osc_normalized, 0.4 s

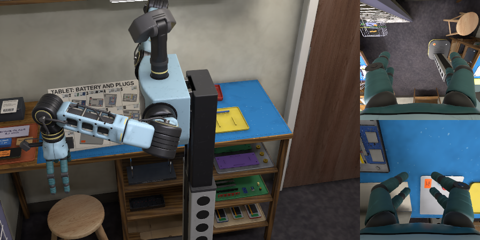R 58 -562 963, 0 -1 -100, -100 -5 0, 43, tips 19 -30 131, 19 29 131, -19 29 131, -19 -29 131. L 387 409 1341, 0 0 -100, 0 -100 0, 112, tips 19 66 131, 19 -66 131, -19 -66 131, -19 66 131. Base. Camera 207 1409 2227, -13 -80 -59, -99 16 1

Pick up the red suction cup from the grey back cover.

[-0.318, 0.242, -0.085, 0.000, 0.000, 0.000, 0.12, 0.000, -0.007, 0.001, 0.000, 0.011, -0.001, 0.000, 0.011, -0.001, 0.000, -0.009, -0.001, 0.000, 0.000, 0.000, 0.000, 0.000, 0.000, -1.00, 0.000, 0.000, 0.000, 0.000, 0.000, 0.000, 0.000, 0.000, 0.000, 0.000, 0.000, 0.000, 0.000, 0.000, 0.000]
